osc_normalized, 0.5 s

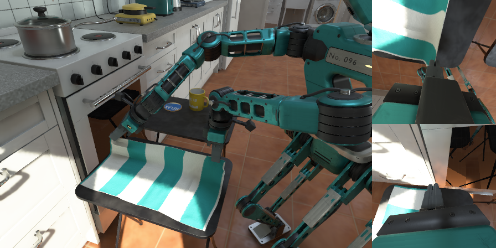R 684 -385 664, 62 -36 -70, -50 -86 0, 2. L 410 -127 666, 0 0 -100, -70 -71 0, 2. Camera 756 357 1160, -37 -76 -53, -90 43 1

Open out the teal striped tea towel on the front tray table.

[-0.200, -0.221, -0.273, 0.041, 0.071, -0.069, 1.00, -0.225, -0.229, -0.305, 0.000, 0.000, 0.000, 1.00]
